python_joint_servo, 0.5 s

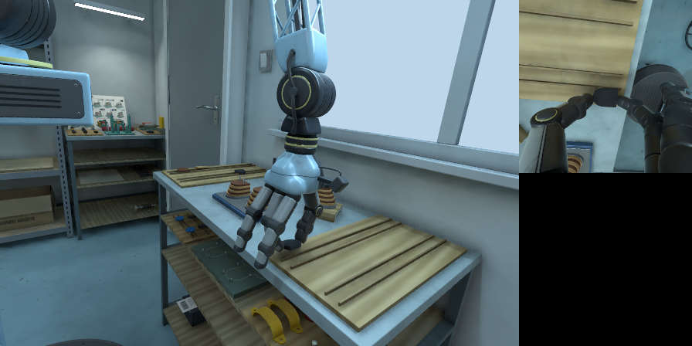R joints 19 45 -15 125 41 15 106, 485 -272 48, -1 0 -100, -100 -6 1, 38, tips 0 -33 176, 30 99 175, 0 29 178, -30 101 174. Torso joints 556. Base. Camera 134 -631 307, 57 78 -25, 81 -58 7
arm.servo_j([0.340, 0.779, -0.259, 2.186, 0.723, 0.268, 1.845])
arm.gripper.move(0.038)
arm.move_thumb(0.000, -0.033, 0.176)
arm.move_index(0.030, 0.099, 0.175)
arm.move_middle(0.000, 0.029, 0.178)
arm.move_ring(-0.030, 0.101, 0.174)
torso.move(0.556)
base.move(0.000, 0.000, 0.000)

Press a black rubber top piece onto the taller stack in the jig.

arm.servo_j([0.329, 0.771, -0.271, 2.187, 0.719, 0.279, 1.851])
arm.gripper.move(0.024)
arm.move_thumb(0.000, -0.026, 0.174)
arm.move_index(0.030, 0.097, 0.176)
arm.move_middle(0.000, 0.017, 0.175)
arm.move_ring(-0.030, 0.094, 0.177)
